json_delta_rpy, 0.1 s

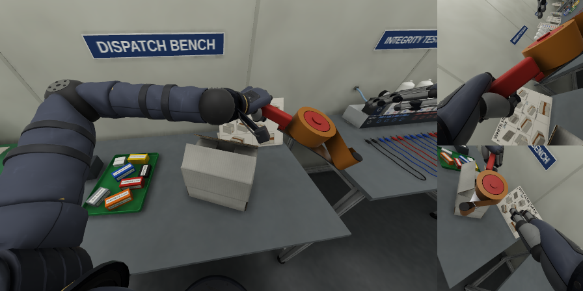R 533 -349 1215, 1 1 -100, 54 84 2, 30, tips 55 104 74, 26 143 97, 4 153 102, -17 144 98, -39 121 88. L 563 11 1172, 58 -11 -81, -66 53 -54, 0, tips 36 -62 103, 20 -35 73, 6 -34 71, -9 -30 67, -21 -29 64. Base. Head 16 42. Camera 132 22 1414, 72 21 -67, 28 -96 0

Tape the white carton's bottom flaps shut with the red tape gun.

{"right": {"position": {"x": -1.9, "y": 22.4, "z": -8.3}, "rotation": {"roll": 0.8, "pitch": -0.5, "yaw": -1.5}}, "left": {"position": {"x": 3.2, "y": 14.6, "z": 10.3}, "rotation": {"roll": 1.9, "pitch": -2.9, "yaw": -2.5}}}
